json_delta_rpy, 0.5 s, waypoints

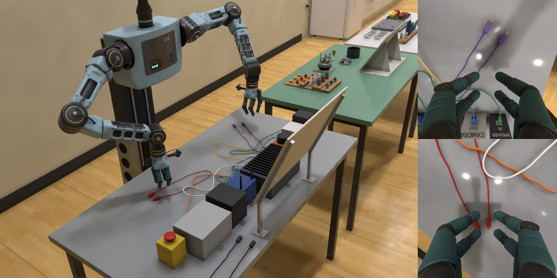R 288 -249 79, 0 1 -100, 87 -50 0, 22, tips 18 -19 131, 19 19 131, -19 19 131, -19 -19 131. L 298 414 123, 0 0 -100, -1 100 0, 25, tips 19 21 131, 19 -21 131, -19 -21 131, -19 21 131. Base. Camera 1325 -1208 1051, -55 68 -49, 79 61 -6

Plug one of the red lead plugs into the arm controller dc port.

{"right": {"position": {"x": 0.0, "y": 4.2, "z": 1.2}, "rotation": {"roll": -0.2, "pitch": 0.0, "yaw": 0.0}, "thumb": {"thumb_x": 0.0, "thumb_y": -0.2, "thumb_z": 0.0}, "index": {"index_x": 0.0, "index_y": -0.1, "index_z": 0.1}, "middle": {"middle_x": 0.0, "middle_y": -0.2, "middle_z": 0.2}, "ring": {"ring_x": 0.0, "ring_y": -0.3, "ring_z": 0.1}}, "left": {"position": {"x": 0.1, "y": 4.4, "z": -2.1}, "rotation": {"roll": -0.2, "pitch": 0.0, "yaw": 0.0}, "thumb": {"thumb_x": 0.2, "thumb_y": 0.2, "thumb_z": 0.0}, "index": {"index_x": 0.0, "index_y": -0.6, "index_z": 0.0}, "middle": {"middle_x": 0.0, "middle_y": -0.1, "middle_z": 0.0}, "ring": {"ring_x": 0.0, "ring_y": 0.3, "ring_z": -0.1}}, "base": {"forward": 0.0, "left": -17.1, "turn_left": 0.0}}
